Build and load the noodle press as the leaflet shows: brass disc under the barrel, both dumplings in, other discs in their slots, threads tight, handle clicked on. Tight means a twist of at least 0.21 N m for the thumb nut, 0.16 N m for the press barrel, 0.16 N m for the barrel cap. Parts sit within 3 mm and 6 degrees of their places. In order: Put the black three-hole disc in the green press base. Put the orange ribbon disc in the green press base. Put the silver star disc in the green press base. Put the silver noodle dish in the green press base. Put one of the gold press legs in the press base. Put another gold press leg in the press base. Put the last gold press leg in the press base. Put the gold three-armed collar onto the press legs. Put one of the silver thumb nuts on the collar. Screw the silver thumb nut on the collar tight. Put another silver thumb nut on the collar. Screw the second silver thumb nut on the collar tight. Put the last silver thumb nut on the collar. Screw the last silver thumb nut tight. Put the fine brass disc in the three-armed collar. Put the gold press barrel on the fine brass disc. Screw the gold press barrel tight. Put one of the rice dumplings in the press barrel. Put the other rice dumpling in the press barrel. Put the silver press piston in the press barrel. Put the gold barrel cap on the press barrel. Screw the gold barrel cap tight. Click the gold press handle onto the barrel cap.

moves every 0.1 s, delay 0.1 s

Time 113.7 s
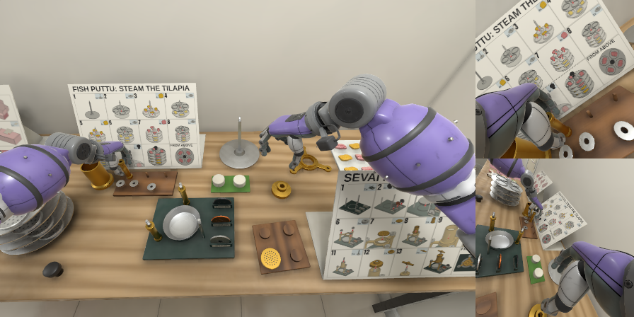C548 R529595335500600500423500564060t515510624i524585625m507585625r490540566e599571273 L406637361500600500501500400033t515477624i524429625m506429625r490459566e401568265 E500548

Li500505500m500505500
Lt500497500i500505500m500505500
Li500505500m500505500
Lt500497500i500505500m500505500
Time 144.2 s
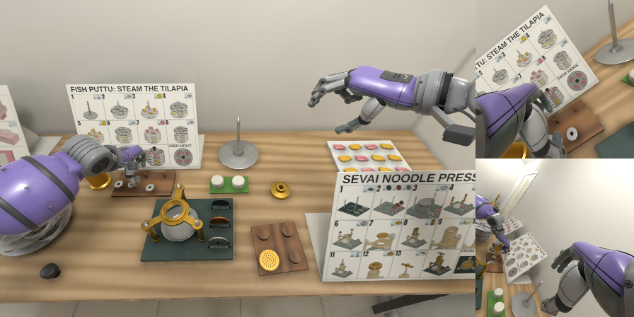C548 R549562335461587532434450556060t515510624i524585625m507585625r490540566e618563250 L429628348500600500501500400026t516482606i516425608m506456574r490460566e397571256 E500548

hold
Lt501502505i500496507m500500506
Lt502510514i501486515m499494526
Lt501521516i505476515m499469545
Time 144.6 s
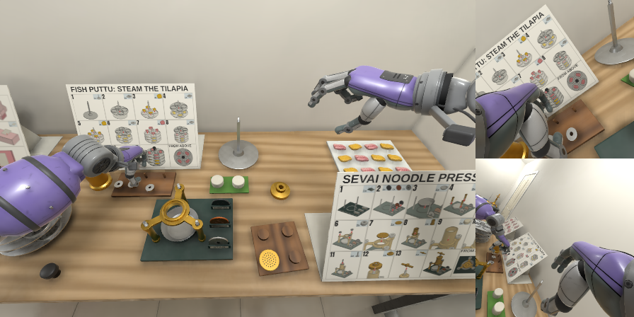C548 R549562335461587532434450556060t515510624i524585625m507585625r490540566e618563250 L429628348500600500501500400029t517483610i516421613m506457579r490460566e397571256 E500548

Lt497526510i505477508m501443541
Lt499518503i504491502m503445522
Lt499508499i503496500m500471503
Lt499503499i503498500m500489499
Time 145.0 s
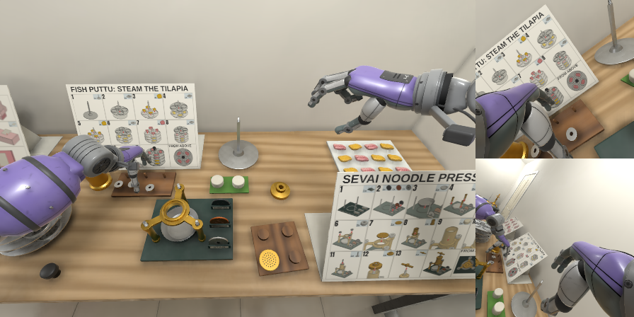C548 R549562335461587532434450556060t515510624i524585625m507585625r490540566e618563250 L429628348500600500501500400096t516510624i522396625m507398626r490460566e397571256 E500548

hold
Lt499493501i500505501m500504500
L500505500t500490501i500505501
L500510500t500490501i500506500m500507500
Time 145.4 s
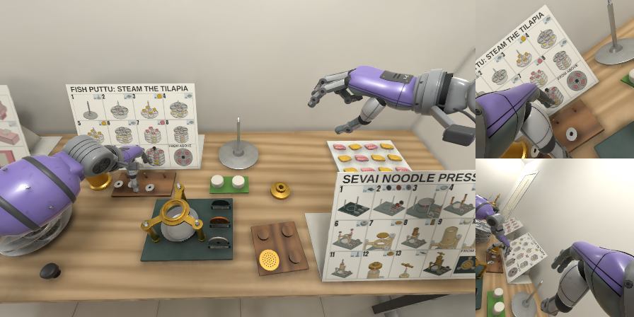C548 R549562335461587532434450556060t515510624i524585625m507585625r490540566e618563250 L429628348500600500501500400093t515507624i523400626m506398625r490460566e397571256 E500548

L501514499t500494500i500506499m500509500
L501514500t500493500
L501513500i500508499m500510500
L501513500t500492500i500510499m500512500
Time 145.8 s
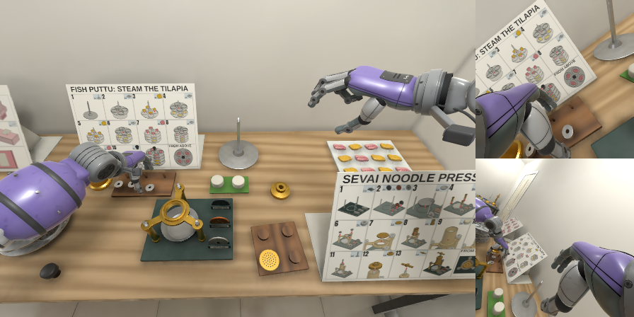C548 R549562335461587532434450556060t515510624i524585625m507585625r490540566e618563250 L429634348500600500501500400072t515496624i523410626m506409625r490460566e399573256 E500548

L500513500t500489500i500511500m500512500
L500514500t500495500i500501500m500501500
L500515500t501484499i500506500m500506499r500500498e503503501
L501518499t500498500m500505500r501500500
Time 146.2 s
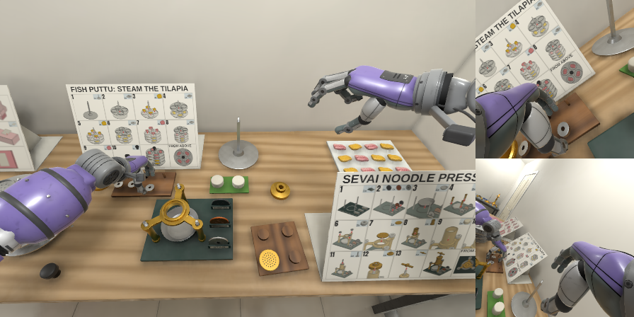C548 R549562335461587532434450556060t515510624i524585625m507585625r490540566e618563250 L429640348500600500501500400055t515488624i523417625m506418625r490460566e400575256 E500548

L500517500t500497500m500504500r500500501
L500517499t500496500i500503500m500502500r500500501
L500510500t501481496i500508499m500507498r499500498
Lt500498500i500502500m500502500r500500499
